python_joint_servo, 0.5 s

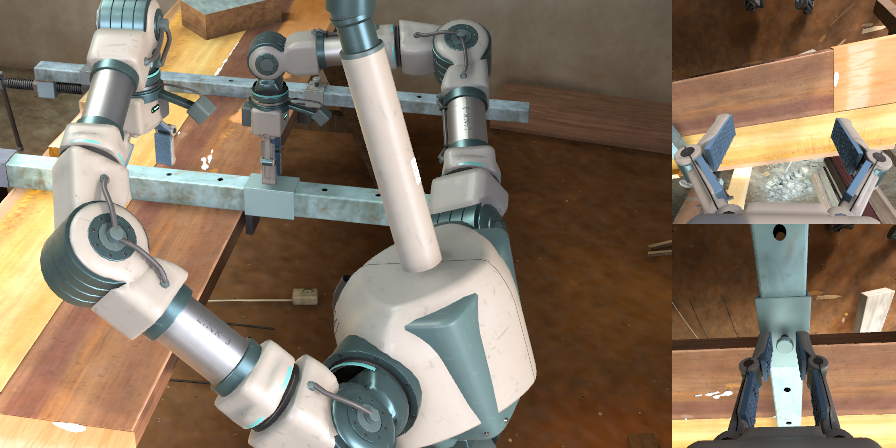R joints -9 122 27 97 117 -84 8, 504 -433 874, 0 0 -100, -22 98 0, 25. L joints 147 16 -81 78 -54 115 -107, 451 38 1107, 0 0 -100, 0 100 0, 96. Torso joints 134. Base. Camera -283 1113 1825, 34 -78 -52, -92 -40 1
right.servo_j([-0.155, 2.124, 0.478, 1.701, 2.050, -1.460, 0.137])
right.gripper.move(0.025)
left.servo_j([2.574, 0.285, -1.409, 1.354, -0.941, 2.010, -1.870])
left.gripper.move(0.096)
torso.move(0.134)
base.move(0.000, 0.000, 0.000)

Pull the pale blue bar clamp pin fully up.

right.servo_j([-0.155, 2.125, 0.478, 1.700, 2.051, -1.460, 0.136])
right.gripper.move(0.013)
left.servo_j([2.574, 0.284, -1.409, 1.353, -0.941, 2.010, -1.870])
